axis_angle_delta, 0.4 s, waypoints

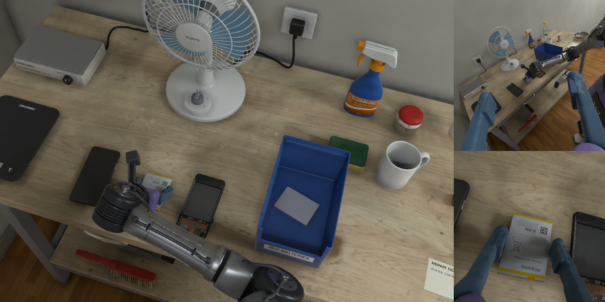R 505 -385 36, 46 -45 -77, -70 -71 0, 60. L 358 125 491, 14 -94 -33, -99 -16 4, 100. Camera -25 -259 1013, 47 -28 -84, -47 -88 3

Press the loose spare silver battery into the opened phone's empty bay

right position: -4.0 -5.7 0.6; rotation: -0.81 -0.19 -0.55 0.1; gripper: 5.6
left position: 0.0 0.0 0.0
